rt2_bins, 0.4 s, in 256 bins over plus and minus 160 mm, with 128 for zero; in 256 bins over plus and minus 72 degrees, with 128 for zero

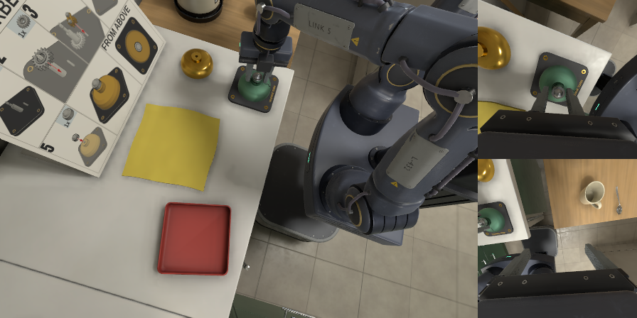R 354 -271 196, 0 0 -100, 0 -100 0, 110. L 416 -23 66, 0 0 -100, -95 -31 0, 34. Base. Camera 384 379 598, 0 -31 -95, -93 -34 11

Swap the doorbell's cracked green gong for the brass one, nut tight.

0 128 128 128 128 128 128 0 128 127 128 128 128 76 175 128 128 128
